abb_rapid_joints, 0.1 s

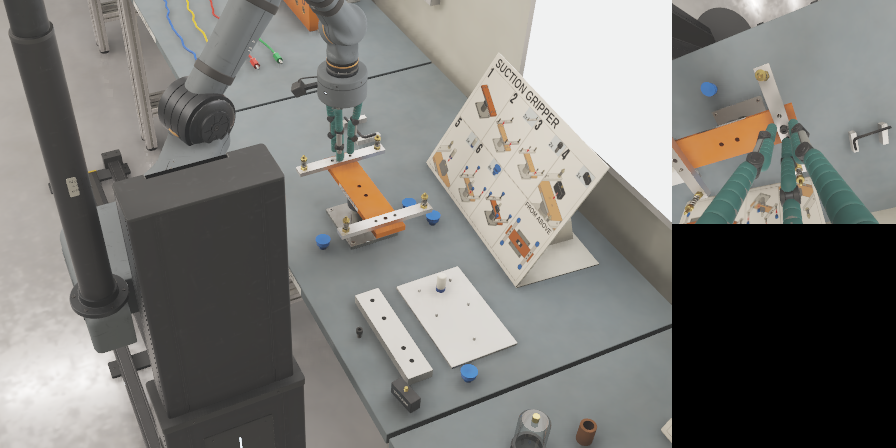R joints 31 42 33 115 -10 38 -16, 295 -406 125, 0 0 -100, 91 41 0, 23. Torso joints 849. Base. Camera -1055 227 1273, 67 -31 -67, -41 -91 0
MoveAbsJ [30.8,42.0,32.9,114.6,-9.8,37.6,-16.3], vmax, fine, tool0;
g_MoveTo 22.6;
Set_torso [848.7];
Set_base [0.0,0.0,0.0];

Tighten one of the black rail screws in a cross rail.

MoveAbsJ [34.7,36.9,32.0,116.5,-9.3,36.3,-43.4], vmax, fine, tool0;
